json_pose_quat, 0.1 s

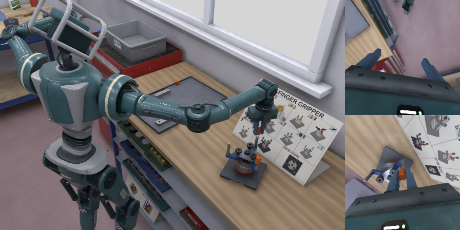R 297 -716 181, 0 0 -100, 64 -77 0, 18. L 330 248 297, 0 0 -100, -42 91 0, 110. Base. Camera -762 -862 1023, 71 37 -60, 45 -89 -1
{"right": {"position": [0.297, -0.716, 0.181], "rotation": [0.002, -0.941, -0.337, 0.001], "gripper": 0.018}, "left": {"position": [0.330, 0.248, 0.297], "rotation": [0.002, -0.216, 0.976, -0.001], "gripper": 0.110}, "base": [0.000, 0.000, 0.000]}

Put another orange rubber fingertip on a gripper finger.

{"right": {"position": [0.299, -0.716, 0.173], "rotation": [0.001, -0.941, -0.337, 0.000], "gripper": 0.014}, "left": {"position": [0.330, 0.249, 0.297]}}
